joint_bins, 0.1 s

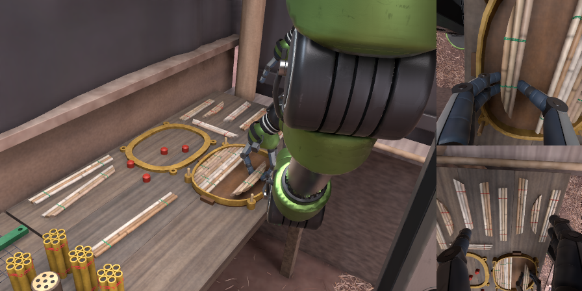R joints 63 22 107 36 -104 134, 361 -640 161, 0 0 -100, -100 0 0, 126, tips 0 -75 146, 12 74 147, -12 74 147. L joints -73 26 75 -38 -90 -116, 306 -288 26, 0 8 -100, 100 -6 -1, 24, tips 0 21 145, 12 -21 147, -12 -20 147. Torso joints 597. Base. Camera 52 601 675, 34 -78 -53, -90 -43 5

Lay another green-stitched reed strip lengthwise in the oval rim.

128 128 128 128 128 128 255 128 128 128 128 128 128 128 128 128 128 127 129 129 129 130 19 128 128 128 128 128 128 128 128 128 128 128 128 128
